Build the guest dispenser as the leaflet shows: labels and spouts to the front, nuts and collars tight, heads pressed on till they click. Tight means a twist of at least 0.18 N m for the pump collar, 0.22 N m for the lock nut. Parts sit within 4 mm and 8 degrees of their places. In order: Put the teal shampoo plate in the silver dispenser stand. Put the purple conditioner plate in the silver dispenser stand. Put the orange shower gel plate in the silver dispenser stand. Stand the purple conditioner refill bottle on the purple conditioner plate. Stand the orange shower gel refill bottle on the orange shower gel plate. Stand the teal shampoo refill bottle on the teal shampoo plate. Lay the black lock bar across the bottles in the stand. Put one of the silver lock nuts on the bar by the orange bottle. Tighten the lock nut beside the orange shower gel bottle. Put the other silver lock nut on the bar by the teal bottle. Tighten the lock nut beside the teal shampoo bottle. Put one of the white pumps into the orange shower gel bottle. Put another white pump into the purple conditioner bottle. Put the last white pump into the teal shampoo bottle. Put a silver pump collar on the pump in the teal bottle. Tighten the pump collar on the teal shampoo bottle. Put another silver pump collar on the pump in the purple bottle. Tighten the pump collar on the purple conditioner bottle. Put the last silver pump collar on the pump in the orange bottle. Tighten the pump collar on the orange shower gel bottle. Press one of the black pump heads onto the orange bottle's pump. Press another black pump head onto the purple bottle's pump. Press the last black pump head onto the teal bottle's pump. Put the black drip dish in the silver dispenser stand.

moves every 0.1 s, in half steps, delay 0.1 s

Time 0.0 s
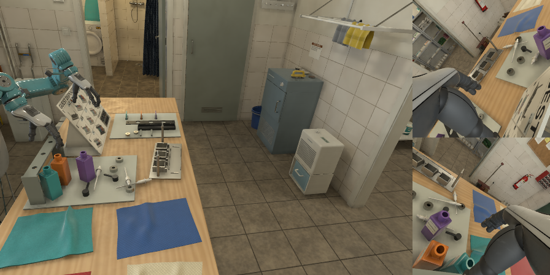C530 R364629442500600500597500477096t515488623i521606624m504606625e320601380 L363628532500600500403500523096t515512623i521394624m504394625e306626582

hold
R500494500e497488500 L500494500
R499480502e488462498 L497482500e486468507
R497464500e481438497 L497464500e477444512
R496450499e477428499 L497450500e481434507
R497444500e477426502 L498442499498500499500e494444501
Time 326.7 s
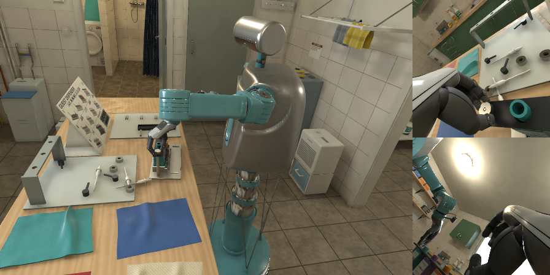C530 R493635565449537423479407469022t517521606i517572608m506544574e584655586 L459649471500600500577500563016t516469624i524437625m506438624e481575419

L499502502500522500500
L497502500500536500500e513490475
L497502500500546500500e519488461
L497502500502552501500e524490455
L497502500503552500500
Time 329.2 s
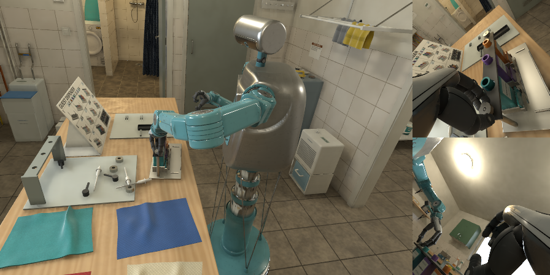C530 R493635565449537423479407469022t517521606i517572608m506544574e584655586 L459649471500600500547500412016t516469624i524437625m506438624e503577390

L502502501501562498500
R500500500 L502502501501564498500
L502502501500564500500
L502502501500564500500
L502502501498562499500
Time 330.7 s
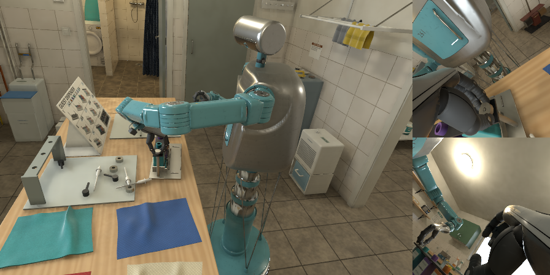C530 R493635565449537423479407469022t517521606i517572608m506544574e584655586 L459649471499600501406500466016t516469624i523437625m506438624e482583416

L503502500498562499500e481490547
L503502500497562500500e485492542
L504502498499564502500e488496537
L503500497499564502500e491494532
L501502498497564500500e493494530
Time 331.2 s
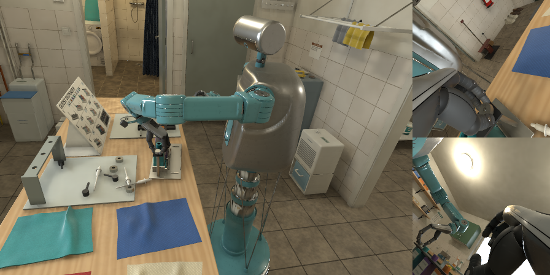C530 R493635565449537423479407469022t517521606i517572608m506544574e584655586 L459650471500600501402500522016t516469624i523437625m506438624e478582427

L501502498497560500500e493494528
L501500498497550500500e496494517
L503500497499536502500e498494509
L503500497500520500500
hold
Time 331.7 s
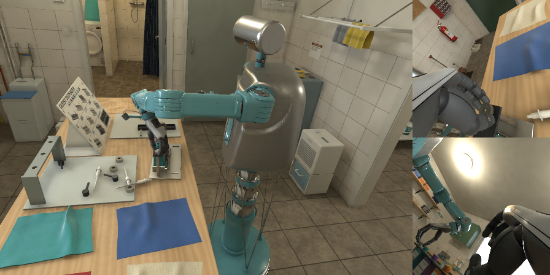C530 R493635565449537423479407469022t517521606i517572608m506544574e584655586 L459650471500600501421499561016t515469624i523437625m506438624e476580433

L501500498
hold
Lt500479492i498511496
Lt500489497i499506498m500503499
Lt501500500i500501500m500501500
Lt500501500i500499500m500499500
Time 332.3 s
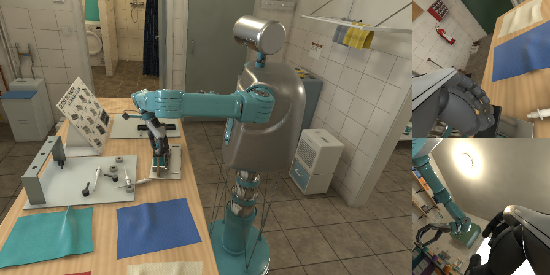C530 R493635565449537423479407469022t517521606i517572608m506544574e584655586 L459650471500600501422500562017t515469624i523437625m506438624e476580433

Lt500501500i500498500m500498500
Lt500501500i500497500m500497500
Lt500502500i500497500m500497500
Lt500508499i500493500m500492500
Lt500509500m500493501
Lt500506500i500495500
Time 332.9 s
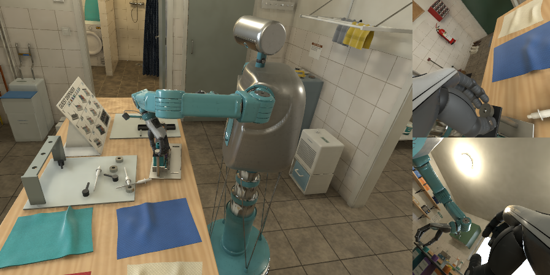C530 R493635565449537423479407469022t517521606i517572608m506544574e584655586 L459650471500600500422500562029t515476624i523431625m506431624e476580433

Lt500502501
L500500500500490500500t500499500m500499500
L500500500500472500500t500499500
L500500500500448500500
L499500502500426500500e507506472
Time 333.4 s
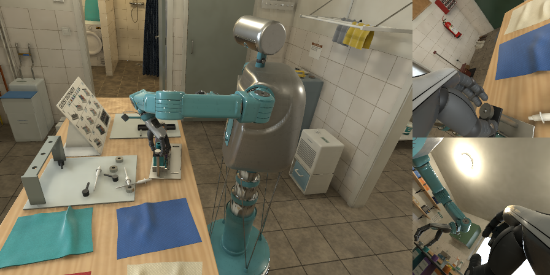C530 R493635565449537423479407469022t517521606i517572608m506544574e584655586 L459649471500600500414500551036t515479624i523428625m506428625e476581432

L497500500500412500500e512504461
L498500499500406500500e517506449
L501502498500406500500e522506440
L498500499500408500500e527502434
L500500500501408498500e533500429
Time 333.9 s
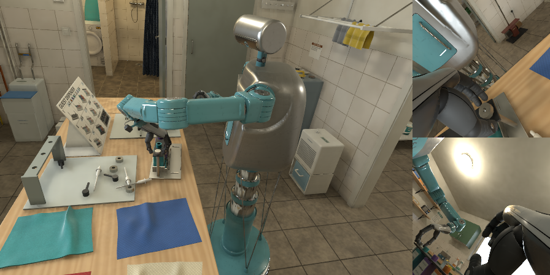C530 R494635565449537423479407469022t517521606i517572608m506544574e584654586 L459650471500600500404499472036t515479624i523428625m506428625e480582421

L500500500503406500500e540498424
L501500498502406501500e546492426
L501500498500408500500
L500498500500408500500
L502502501502406501500
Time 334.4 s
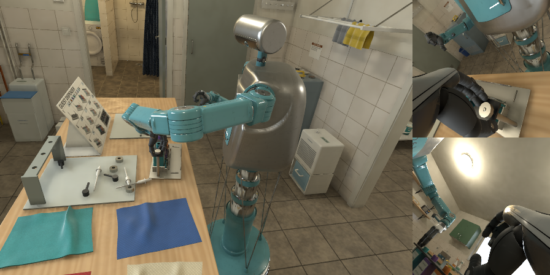C530 R494635565449537423479407469022t517521606i517572608m506544574e584654586 L459650471500600499458499409036t515479624i523428625m506428625e490581403

L500500500502412501500e545478452
L500500500502420501500e534472469
L500500500501426498500
L502498501501430498500e520486483
Re500498500 L503500500501434498500e517506486
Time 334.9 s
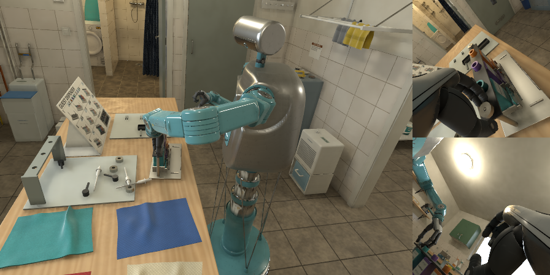C530 R493635565449537423479407469022t517521606i517572608m506544574e584655586 L459650471500600499531500405036t515479624i523428625m506428625e501576392

L502500501500434500500
L500500500500430500500
L499500502502424501500
L497500500502418501500
L497498500502410501500
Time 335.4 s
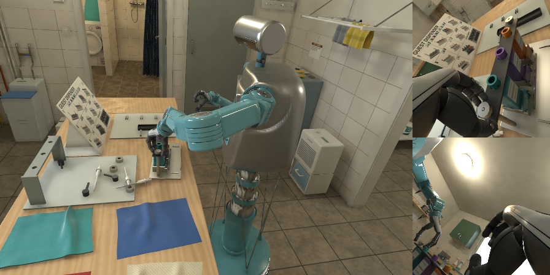C530 R493635565449537423479407469022t517521606i517572608m506544574e584655586 L460650471501600500582499443036t515479624i523428625m506428625e503579390

L497498500500406500500e448508550
L497500500499406502500e436504567
L499502502499406502500e435508578
L499504502498406499500e439514582
L499500502498406499500e448516584
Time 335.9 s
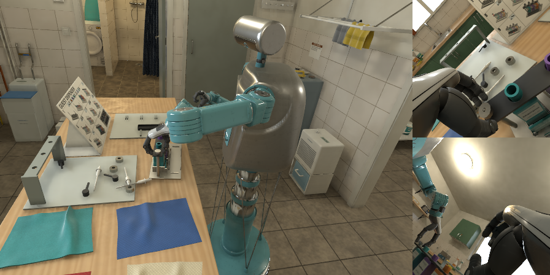C530 R493635565449537423479407469022t517521606i517573608m506544574e584655586 L459650471500600501597500523036t515479624i523428625m506428625e490582403

L502502501498406499500e455506582
L502500501498416499500e464484574
L500500500498436499500e475470558
L501498498498460499500e488472537
L501500498
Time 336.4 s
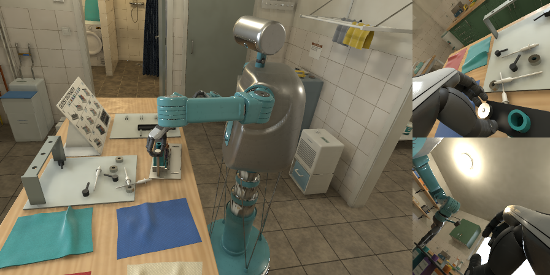C530 R493635565449537423479407469022t517521606i517572608m506544574e584655586 L459650471500600501559500581036t515479624i523428625m506428625e479581422

hold
hold
L499500502500500500500
Lt500497500i500502500m500503500
Lt500495500i500504500m500504500
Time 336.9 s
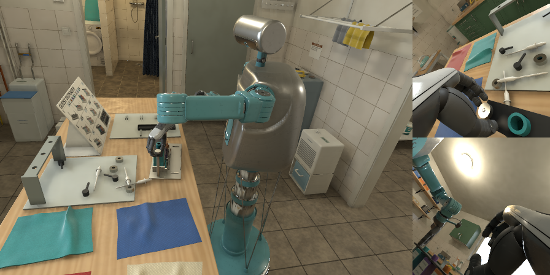C530 R493635565449537423479407469022t517521606i517572608m506544574e584654586 L459650471500600500555500583036t515479624i523428625m506428625e479579424

hold
Lt500496500i500504500m500504500
Lt500496500i500504500m501504500
Lm501504500
Lt500496500i500504500m500504500
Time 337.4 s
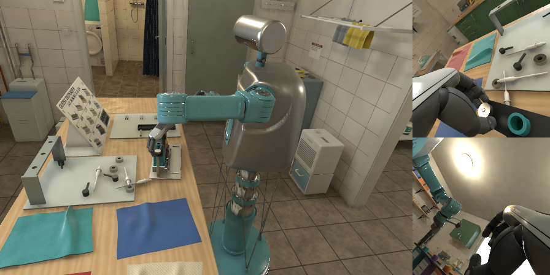C530 R493635565449537423479407469022t517521606i517572608m506544574e584654586 L459650471500600500555500583024t516473624i523434625m506434625e479579424

Lt500496500i500504500m500504500
Lt500501500m500499500
Lt500499500i500499500m500501500
Lt500490497i500503499m500505498
Lt501481494i499507498m499509497
Lt501487497i499505499m499506498
Lt501485495i499506498m499507497
L500500497500508500500t501485495m500507497
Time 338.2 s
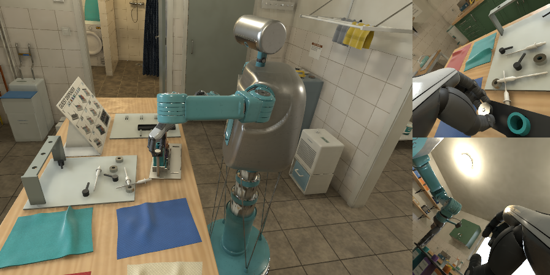C530 R493635565449537423479407469022t517521606i517572608m506544574e584654586 L459650471500600500555500583017t515470624i524437625m506437625e479579424

L500498497500522500500t501483495i499508498m500508497
L500498497500538500500t501482494m500508497
L498498499500552500500t501480493i498509497m500509496
L500498500500562500500t501477492i498510496m500510496e519482459
L500498500500566500500e524482452
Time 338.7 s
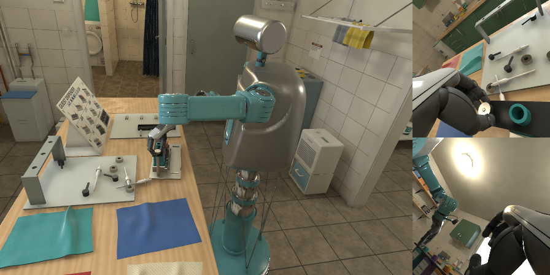C530 R493635565449537423479407469022t517521606i517572608m506544574e584654586 L459650471500600500575500567016t516469624i524438625m506438625e481578419

L500498500500566500500i499510497e529488446
L500498500502566501500e536490441
L500498500502566501500
L498498499500566500500
L498498499500566500500
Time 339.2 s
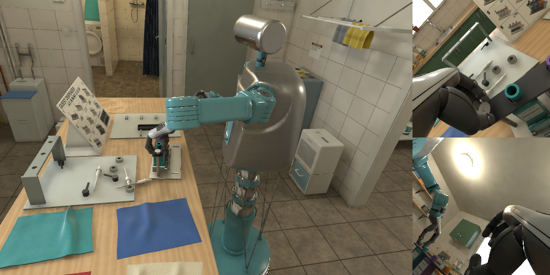C530 R494635565449537423479407469022t517521606i517572608m506544574e584654586 L459650471500600500599500513016t516469624i524438625m506438625e489575405

L500498500500566500500
L500498500502564501500e543508455
L500498500500564500500e538506461
L500498500500566500500e533506470
L500500500500566500500e525504476
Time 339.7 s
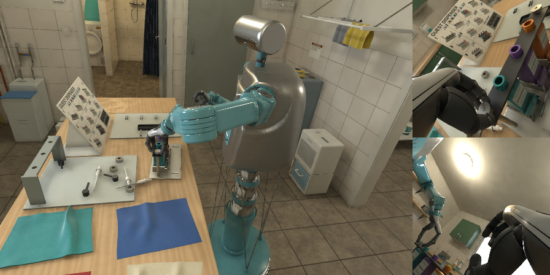C530 R493635565449537423479407469022t517521606i517572608m506544574e584655586 L459650471500600500589500455016t516469624i524438625m506438625e500576393

L500500500500566500500e516504484
L500500500500566500500e508508494
L500500500500566500500t500479492i497511496e498508499
Re498500499 L500502500500566500500
L500500500500566500500
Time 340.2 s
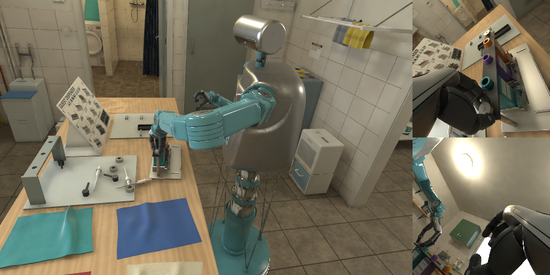C530 R493635565449537423479407469022t517521606i517573608m506544574e584655586 L459650471500600500548500412015t516468624i524438625m506438625e503578390

L498500499500566500500
L500500500500568500500
L500500500500568500500
L502500501500568500500
L502500501499566502500
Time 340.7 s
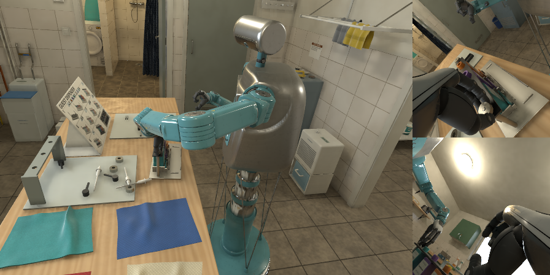C530 R493635565449537423479407469022t517521606i517572608m506544574e584655586 L459650471500600501490501400015t516468624i523437625m506438625e497581395

L502500501499566502500
L500500500498568499500t499479493e462504549
L502500501498568499500e461500553
L502500501497568500500
L502500501497566500500
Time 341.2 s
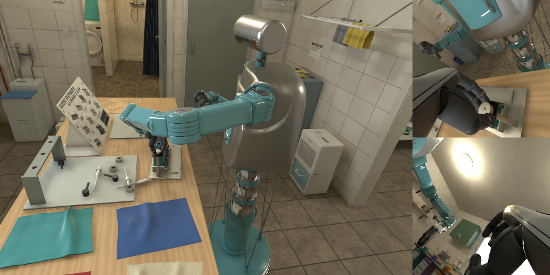C530 R493635565449537423479407469022t517521606i517572608m506544574e584654586 L459650471500600501436501423016t516469624i523437625m506438625e488583406

L502500501497566500500
L502500501499568502500e472498552
L500500500499568502500e475494552
L500500500497566500500e478488552
L500500500497566500500e482488550
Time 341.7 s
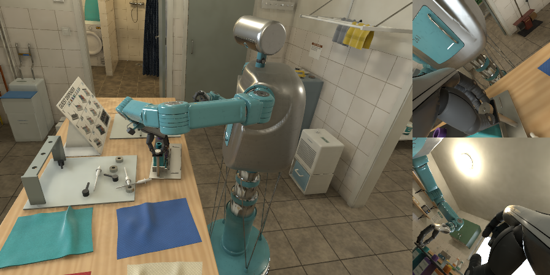C530 R493635565449537423479407469022t517521606i517572608m506544574e584655586 L459650471500600501404500473016t516469624i523437625m506438625e481584419

L500500500497568500500e486492545
L500500500497568500500e488494539
L500500500499568502500e490492534
L500498500499566502500t498479492e494490529
L503498500499558502500
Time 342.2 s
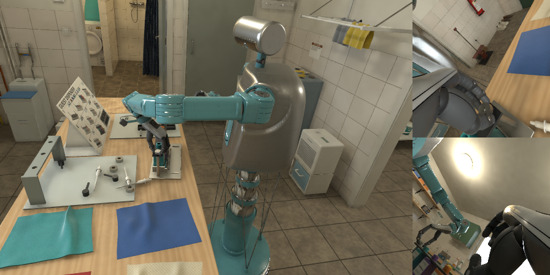C530 R493635565449537423479407469022t517521606i517572608m506544574e584655586 L459650471500600501405500532015t516468624i523437625m506438625e477582429

L502498501497546500500
L502498501497530500500
hold
hold
Lt499480493m500509496
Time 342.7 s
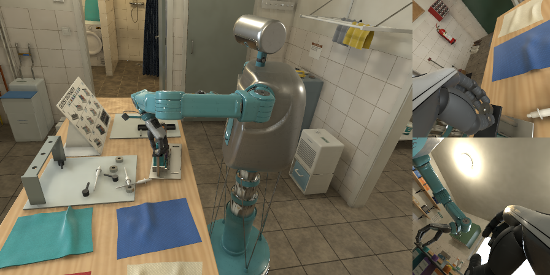C530 R493635565449537423479407469022t517521606i517572608m506544574e584654586 L459650471501600501422500562016t515468624i523437625m506438625e476581433

Lt499490497i499505498m500504498
Lt500501500i500499500m500500501
Lm500499500
Lt500502500i500499500m500499500
Lt500502500i500498500m500498499
Lt500503500i500497500m500497500
Lt499509500i500491500m500491500
Lt500507500
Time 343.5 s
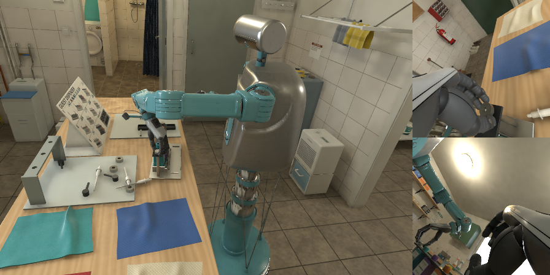C530 R493635565449537423479407469022t517521606i517572608m506544574e584654586 L459650471500600501422500562024t516473624i524433625m506434625e476581433

Lt500505500i500496500m501494500
hold
hold
hold
L500500500500488500500
L498500499500470500500
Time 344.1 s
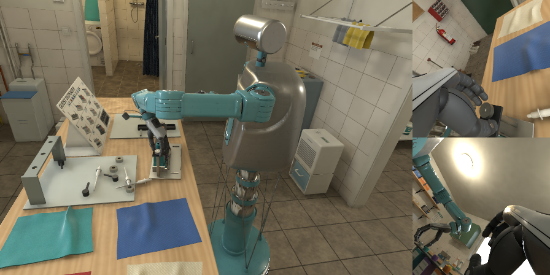C530 R493635565449537423479407469022t517521606i517572608m506544574e584654586 L459650471500600500422500562037t515479624i524428625m507427625e476581433

L500500497500446500500
L500500497500424500500e507504467
L501500498500410500500e510502456
L500500500500406500500e517504446
L500498500500406500500e523504438
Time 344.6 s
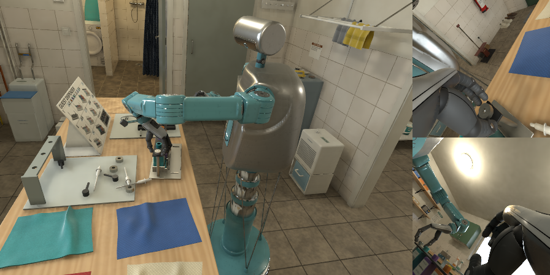C530 R493635565449537423479407469022t517521606i517572608m506544574e584656586 L459650471500600500401500513037t515479624i524428625m507427625e478582427

L501502498500408500500e530504433
L501500498501408498500e536500429
L498500499503406500500e540498427
L498500499502406501500e546496426
L500500500500408500500e552492429
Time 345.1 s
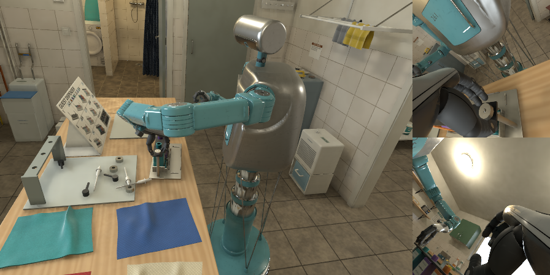C530 R494635565449537423479407469022t517521606i517572608m506544574e584655586 L459650471500600500425500434037t515479624i524428625m507427625e486582409

L500500500500408500500e551488436
L500500500502406501500e550486443
L500500500502412501500e547482453
Re500490497 L500500500502418501500e537476468
L500502500501424498500e524472481
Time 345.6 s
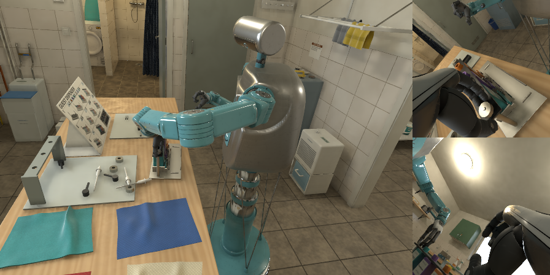C530 R493635565449537423479407469022t517521606i517572608m506544574e584655586 L459650471499600499500499400036t515479624i524428625m507427625e498579394

L502502501501432498500e517484486
Re499506502 L502498501501436498500e517506486
Re500504500 L502500501500434500500e514530486
L500498500500426500500e508540491
L497498500500418500500
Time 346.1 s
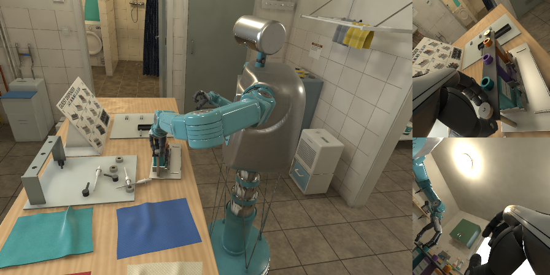C530 R493635565449537423479407469022t517521606i517572608m506544574e584655586 L459650471501600500559499419036t515479624i524428625m507427625e503578390

L496498502502412501500
L496500502500408503500
L499500502500406503500
L500500500500404500500e437510570
L500500500500404500500e435502578
